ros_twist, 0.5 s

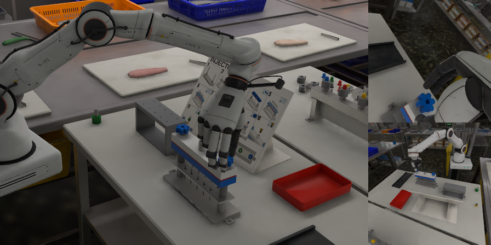R 457 -516 1047, -1 0 -100, -95 -32 1, 57, tips 21 27 176, 34 106 178, 9 106 178, -14 57 94, -31 56 84. Base. Camera -518 -1332 1811, 62 63 -46, 72 -69 4

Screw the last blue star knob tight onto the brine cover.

twist: {linear: {x: -0.001, y: -0.001, z: 0.001}, angular: {x: 0.01, y: 0.01, z: 0.73}}
gripper: {position: 0.057}
thumb: {thumb_x: 0.000, thumb_y: 0.000, thumb_z: 0.000}
index: {index_x: 0.000, index_y: 0.000, index_z: 0.000}
middle: {middle_x: 0.000, middle_y: 0.000, middle_z: 0.000}
ring: {ring_x: 0.000, ring_y: 0.000, ring_z: 0.000}
little: {little_x: 0.000, little_y: 0.000, little_z: 0.000}
cmd_vel: {linear: {x: 0.000, y: 0.000}, angular: {z: 0.000}}
